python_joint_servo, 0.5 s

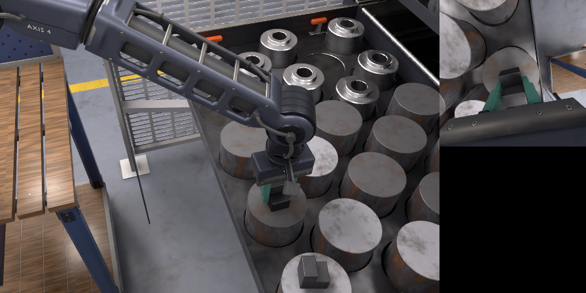R joints -63 45 4 74 -3 61 68, 512 710 104, 0 0 -100, -2 -100 0, 40. Camera 940 455 801, -63 19 -75, 29 96 0
arm.servo_j([-1.094, 0.787, 0.062, 1.286, -0.049, 1.070, 1.181])
arm.gripper.move(0.040)

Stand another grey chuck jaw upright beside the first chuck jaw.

arm.servo_j([-1.124, 0.734, 0.066, 1.313, -0.049, 1.097, 1.207])
arm.gripper.move(0.000)
